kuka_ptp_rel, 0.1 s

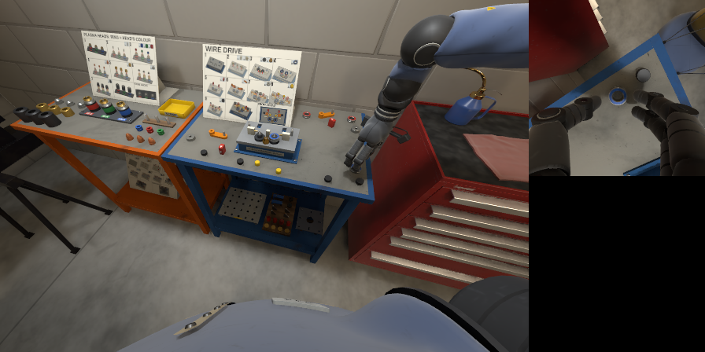R joints 129 61 -128 129 -76 12 29, 575 -381 51, 0 0 -100, -57 82 0, 51, tips 0 -37 176, 15 36 178, -15 37 178. Torso joints 606. Base. Camera 131 -13 536, 63 -4 -77, -7 -100 0

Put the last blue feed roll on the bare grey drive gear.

PTP_REL {A1 -0.71, A2 0.00, A3 -0.07, A4 -0.03, A5 0.37, A6 -0.67, A7 0.02}
GRIP(51.5)
